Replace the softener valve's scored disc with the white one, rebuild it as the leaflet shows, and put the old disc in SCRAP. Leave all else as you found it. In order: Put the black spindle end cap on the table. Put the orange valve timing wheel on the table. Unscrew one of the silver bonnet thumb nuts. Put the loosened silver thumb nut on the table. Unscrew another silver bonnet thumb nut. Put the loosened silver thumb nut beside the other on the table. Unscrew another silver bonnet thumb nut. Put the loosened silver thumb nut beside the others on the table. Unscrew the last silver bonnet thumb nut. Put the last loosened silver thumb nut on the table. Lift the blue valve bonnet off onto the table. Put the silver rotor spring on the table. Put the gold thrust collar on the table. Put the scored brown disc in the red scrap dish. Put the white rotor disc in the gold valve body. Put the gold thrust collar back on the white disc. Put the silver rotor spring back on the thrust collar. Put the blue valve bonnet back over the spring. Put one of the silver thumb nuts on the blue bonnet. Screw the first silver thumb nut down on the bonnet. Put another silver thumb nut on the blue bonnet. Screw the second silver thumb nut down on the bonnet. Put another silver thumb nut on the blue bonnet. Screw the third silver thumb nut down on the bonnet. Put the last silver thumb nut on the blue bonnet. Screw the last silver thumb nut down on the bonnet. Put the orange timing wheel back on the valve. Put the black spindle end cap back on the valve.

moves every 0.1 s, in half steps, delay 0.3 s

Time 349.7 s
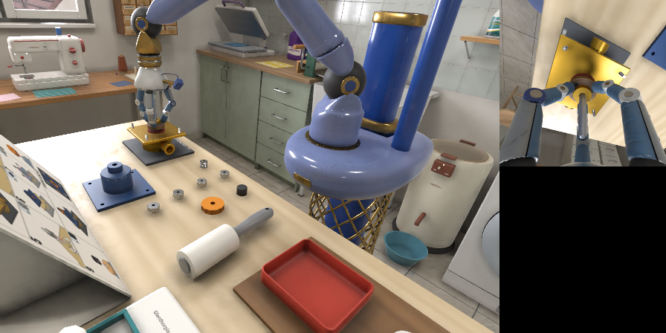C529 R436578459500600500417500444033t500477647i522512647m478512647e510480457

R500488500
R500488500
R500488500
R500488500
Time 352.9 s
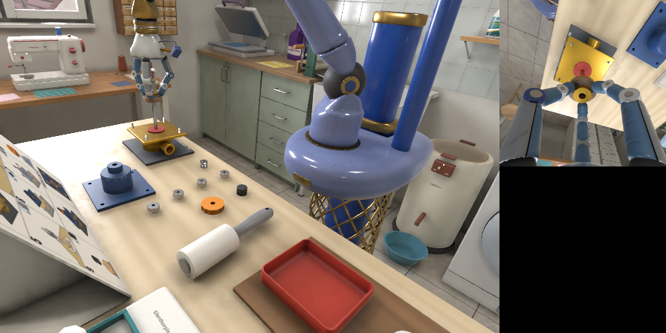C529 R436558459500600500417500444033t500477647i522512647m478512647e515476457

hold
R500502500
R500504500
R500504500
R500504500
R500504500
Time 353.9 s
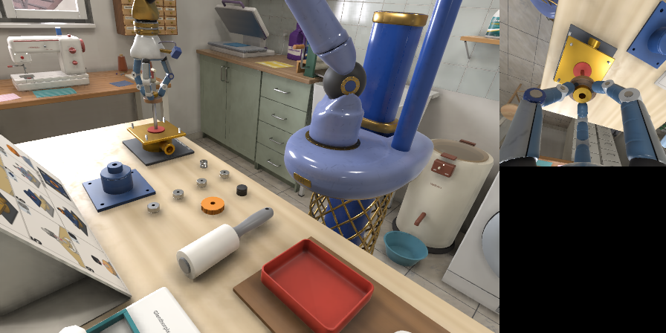C529 R436560459500600500417500444033t500477647i522512647m478512647e515476457

R500508500
R500510500
R500510500
R500510500
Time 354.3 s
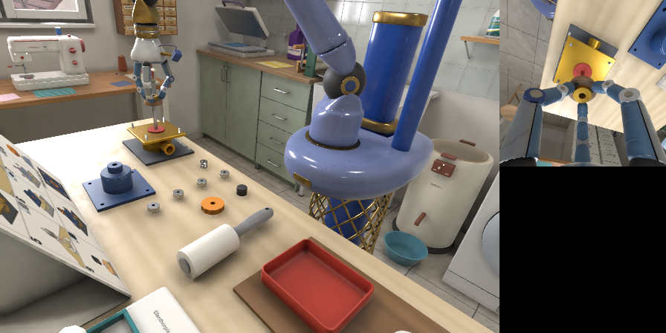C529 R436562459500600500417500444033t500477647i522512647m478512647e514477457

R500510500
R500510500
R500510500
R500510500
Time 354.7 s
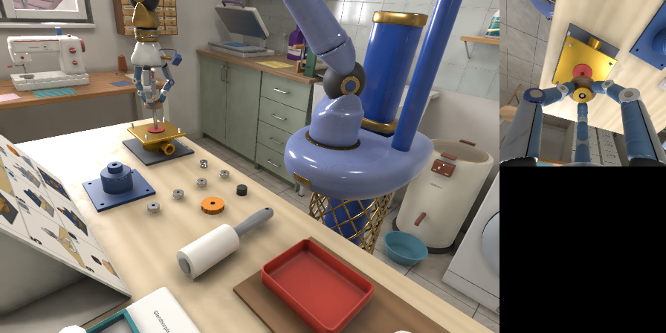C529 R436564459500600500417500444033t500477647i522512647m478512647e514477456

R500510500
R500510500
R502510501
R502510501
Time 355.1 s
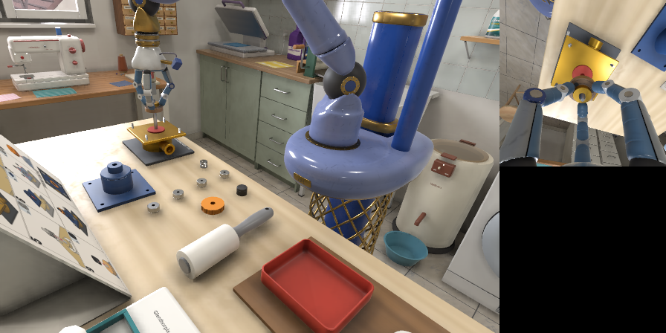C529 R436567459500600500417500444033t500477647i522512647m478512647e513478456

R500510500
R500512500
R500512500
R500510500
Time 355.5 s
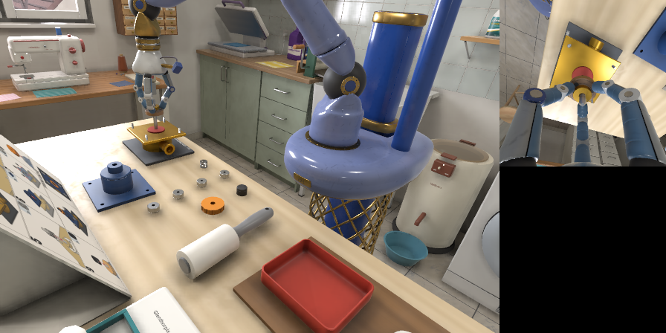C529 R436569459500600500417500444033t500477647i522512647m478512647e512478456

R500508500
R500510500
R500510500
R500510500
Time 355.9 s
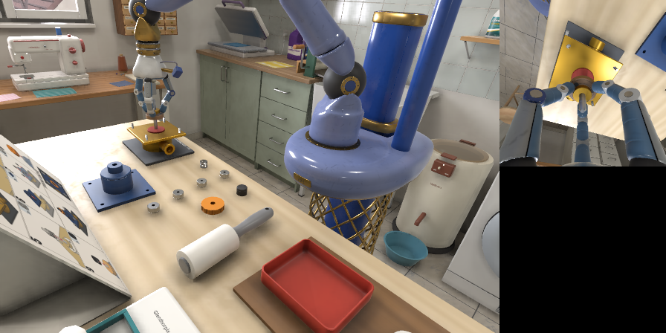C529 R436572459500600500417500444033t500477647i522512647m478512647e512479456

R500510500
R500510500
R500510500
R500510500
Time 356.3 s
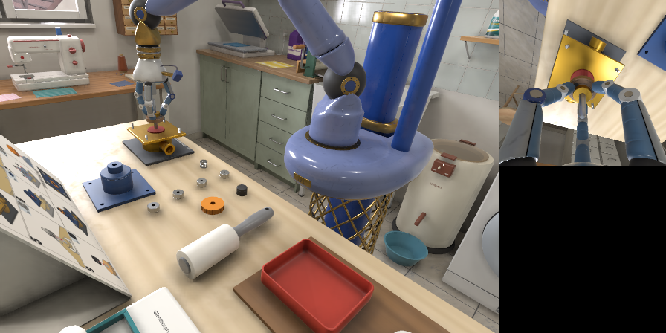C529 R436574459500600500417500444033t500477647i522512647m478512647e511480456

R500510500
R500508500
R500508500
R500506500
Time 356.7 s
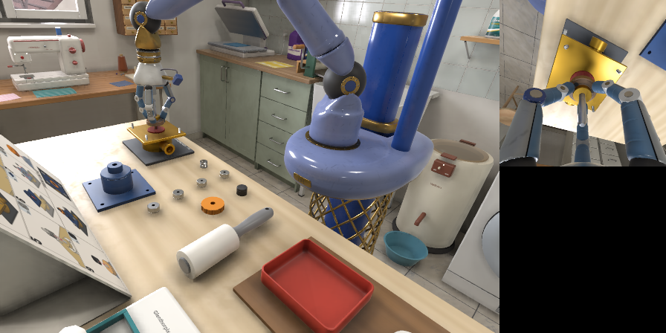C529 R436577459500600500417500444033t500477647i522512647m478512647e510480456

R500506500
R502506501
R502506501
R500504500
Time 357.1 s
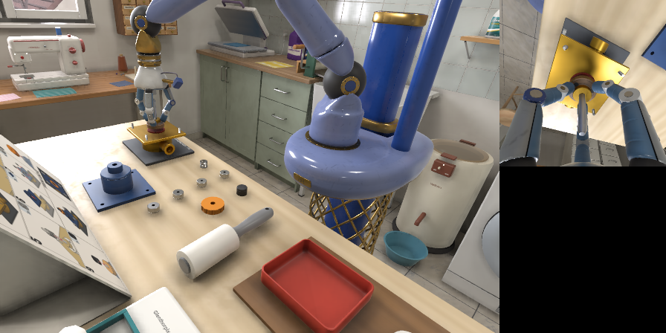C529 R436578459500600500417500444033t500477647i522512647m478512647e509481456

R500502500
R500502500
hold
hold
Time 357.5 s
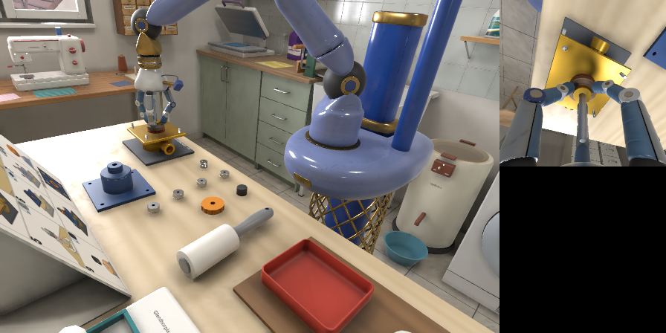C529 R436580459500600500417500444033t500477647i522512647m478512647e509481456

R500500500
hold
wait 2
Rt500507497i489494495m511494495
Rt500503498i494497497m506497497
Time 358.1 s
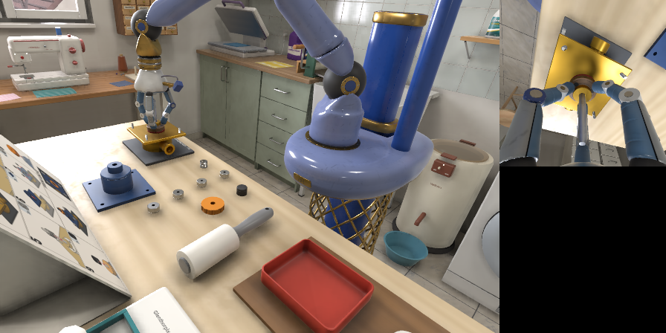C529 R436580459500600500417500444033t500477647i522512647m478512647e509481456

Rt500498500i499500499m501500499
Rt500497500i501501500m499501500
Rt500497500m499501500
Ri501501500m499501500
hold
R500498500
hold
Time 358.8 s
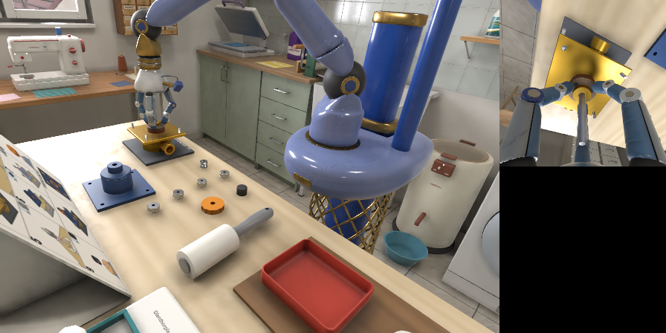C529 R436580459500600500417500444037t500473646i523513647m477513647e509481456

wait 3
Rt500504500i496498500m505497500
hold
Rt500504500i496498500
Rt500504500i496497500m505497500
Rt500504500i496497500m505497500
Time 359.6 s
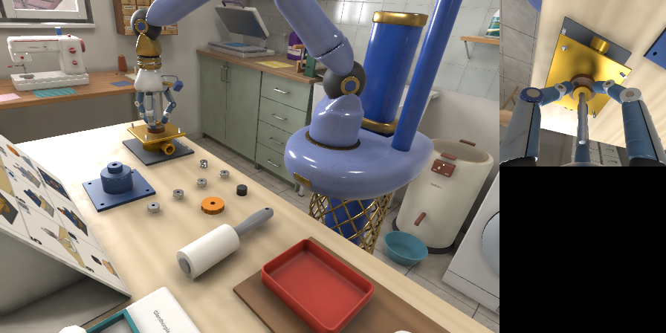C529 R436580459500600500417500444031t500476646i521512647m480511647e509481456

Rt500499500i495497500m501500500
Rt500503499i496498498m504498498
Rt500507497i492496495m508495495
Rt500509496i491495494m511494494
Ri491495495
Ri491495496m509495496
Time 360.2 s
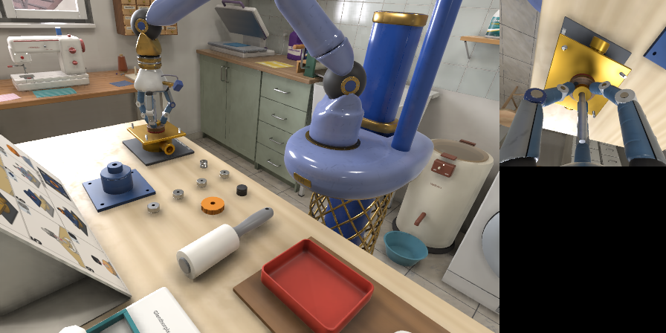C529 R436580459500600500417500444026t500478647i518510647m482510647e509481456

R500498500t500507497
R500496500
R500492500
R500488500
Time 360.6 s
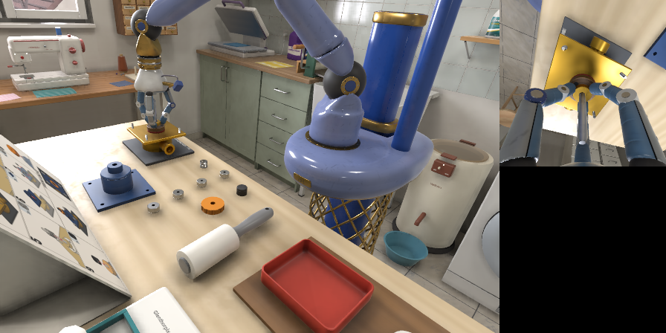C529 R436580459500600500417500444024t500479646i518510646m484510646e509481456

R500488500
R500488500
R499486502
R500486500
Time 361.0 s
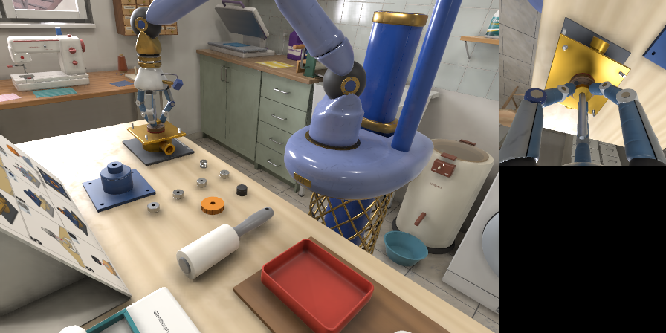C529 R436578459500600500417500444024t500479646i518510646m484510646e510481456

R502488501
R502488501
R500488500
R500488500i491494496m508493496
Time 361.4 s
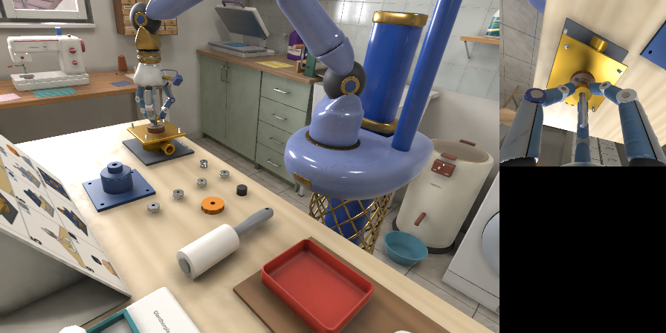C529 R436576459500600500417500444024t500479646i518510646m484510646e511480456

R500488500
R500488500
R500488500
R500488500
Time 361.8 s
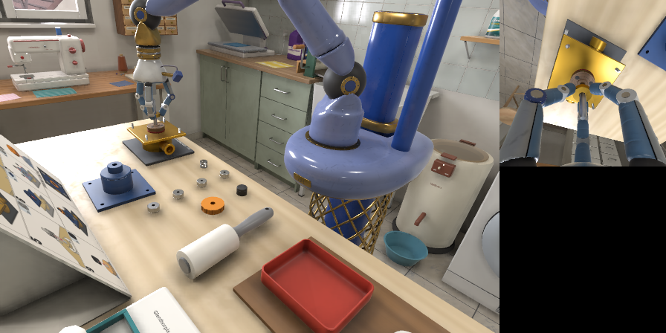C529 R436573459500600500417500444024t500479646i518510646m483510646e511479456

R500488500
R502488501
R503488499
R501488498
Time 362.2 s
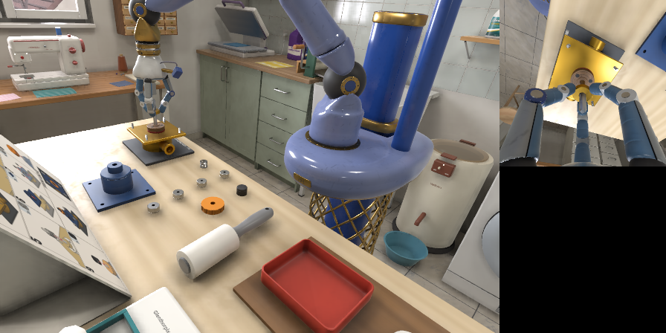C529 R436571459500600500417500444024t500479646i518510646m483509646e512479456

R500486500
R500486500
R500488500
R500488500
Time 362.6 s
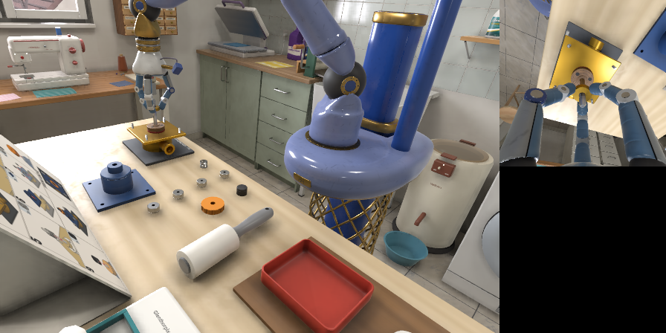C529 R436568459500600500417500444024t500479646i517510646m483509646e513478456

R500488500
R500488500
R500488500
R500488500
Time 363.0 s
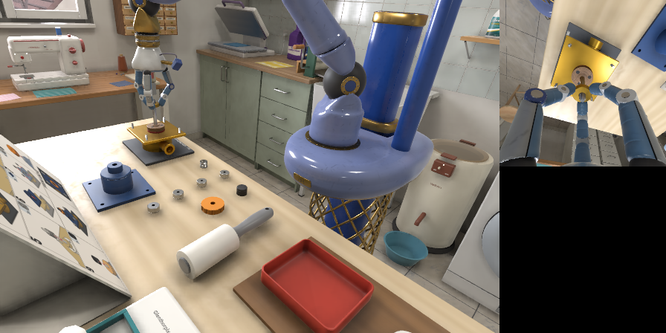C529 R436566459500600500417500444024t500479646i517510646m483509646e513477456

R500488500
R500488500i492493496m509495495
R500488500
R500488500
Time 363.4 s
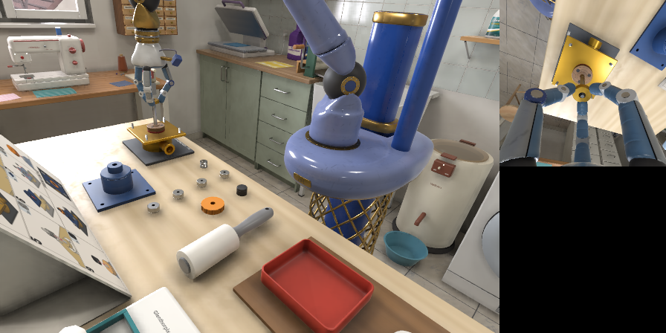C529 R436563459500600500417500444024t500479646i517510646m483509646e514477456

R500488500
R500486500
R500486500
R500490500
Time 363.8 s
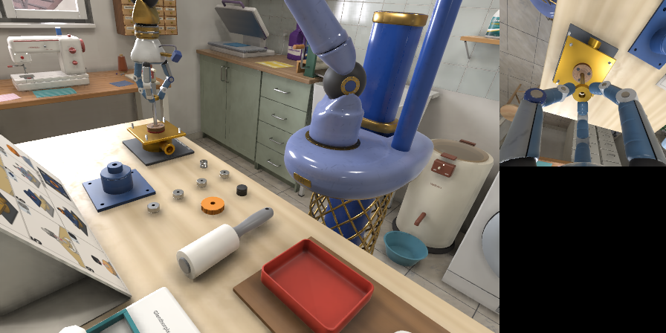C529 R436561459500600500417500444024t500478646i518509646m484509646e515476456

R500492500i491495496m507495497
hold
hold
hold
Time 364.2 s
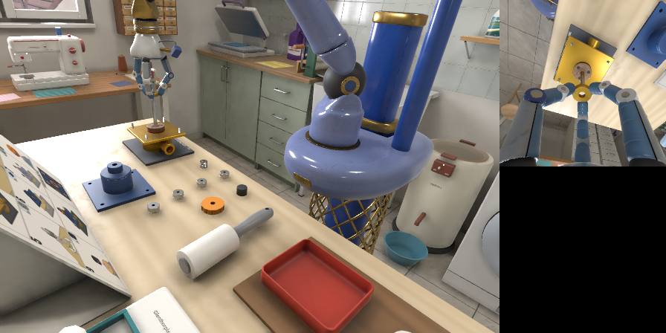C529 R436558459500600500417500444024t500478646i518509646m484509646e515476456

hold
R505498496
R511498493
R522500488
R532500480
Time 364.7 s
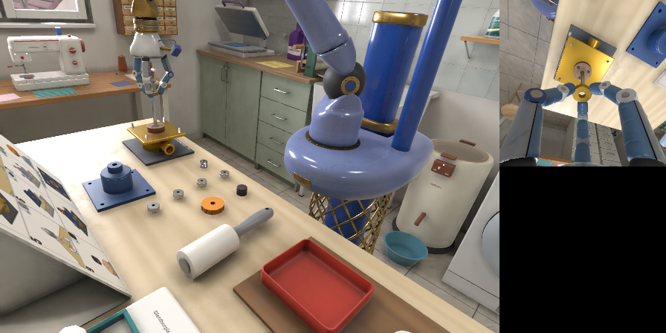C529 R436558459500600500417500444024t500479646i518510646m483509646e515476456

R546500472501500498500
R555500466
R562500461
R565502461
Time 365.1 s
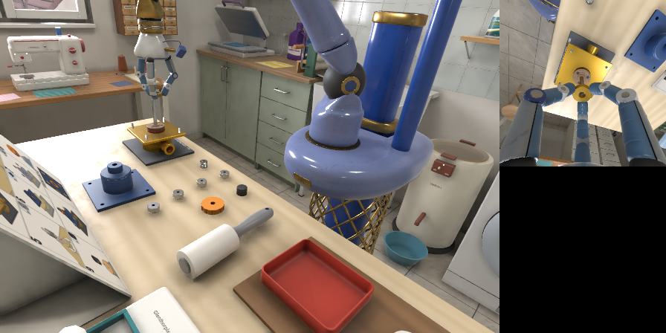C529 R441558456500600500417500444024t500479646i518510646m483509646e521472455

R565510461
R562518461
R556530464
R552540467
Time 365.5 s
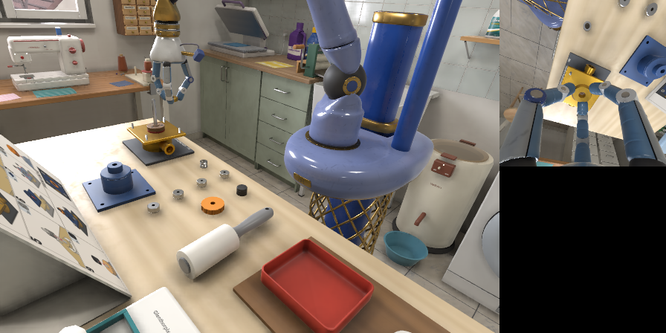C529 R456559446500600501417500444024t500479646i518510646m483509646e532466453

R547550471
R543556473t500508497m507494496
R536560477
R527564484
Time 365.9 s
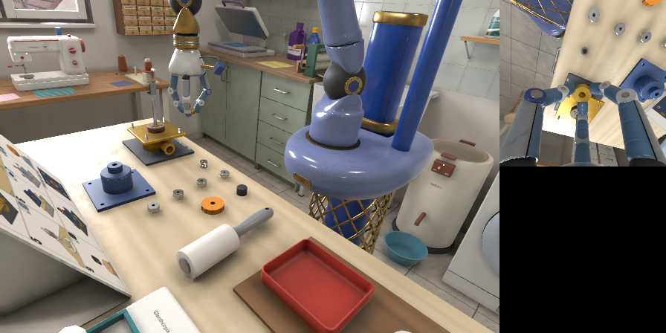C529 R466566440500600501417501444024t500479646i518510646m483509646e537464451

R517566492
R508566495
R504556498
R501544498
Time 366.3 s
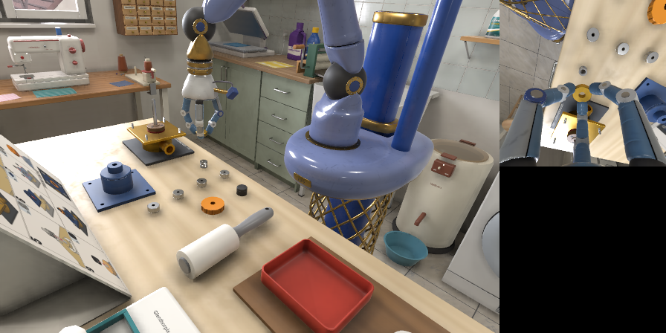C529 R474582435501600501417501444024t500479646i518510646m483509646e533466449

R500530500
R499518502
hold
hold
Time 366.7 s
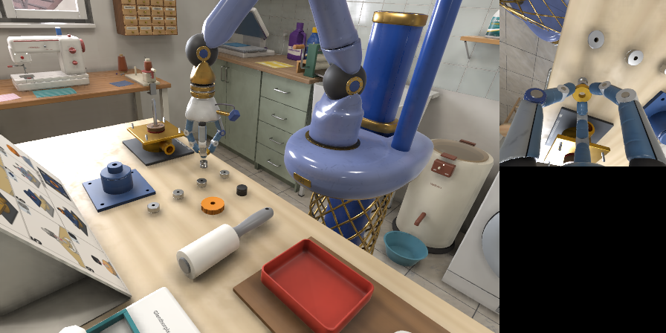C529 R474591435501600501417501444024t500479646i518510646m483509646e527469447

hold
hold
hold
R500500500
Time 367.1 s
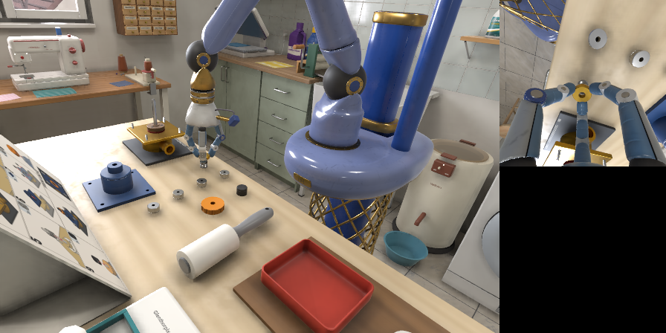C529 R474593435501600501417501444024t500479646i518510646m483509646e526469447

R501502498
hold
R499502497
R498502499
R500502500
R500502500
R500502500i492494496m508496497
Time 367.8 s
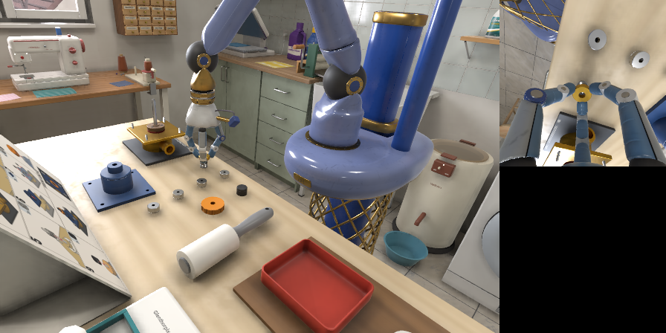C529 R474594435501600501417501444024t500479646i518510646m483509646e526470447

R500502500
R502502501
R502502501
R500502500
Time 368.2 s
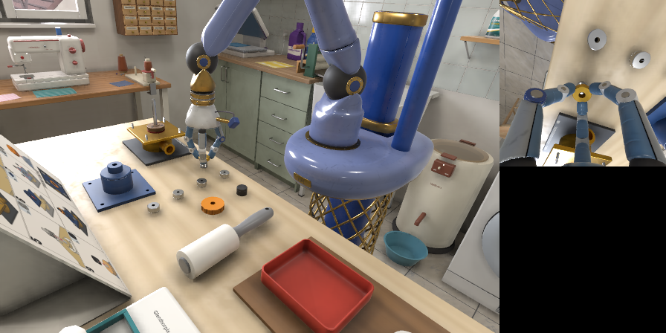C529 R474594435501600501417501444024t500479646i518510646m483509646e526470447

R500502500
R500502500
R500504500
hold
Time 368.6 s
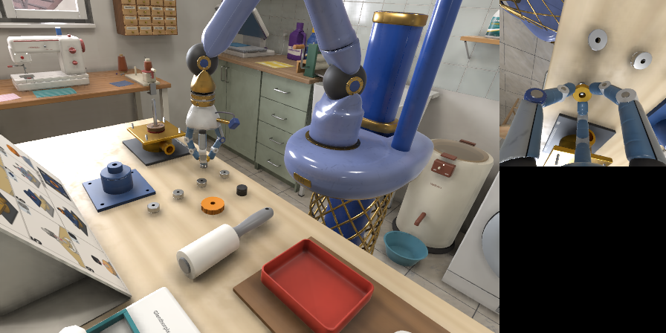C529 R474595435501600501417501444024t500479646i518510646m483509646e525470447

R500502500
Ri491494496m507494497
R500502500
R500502500
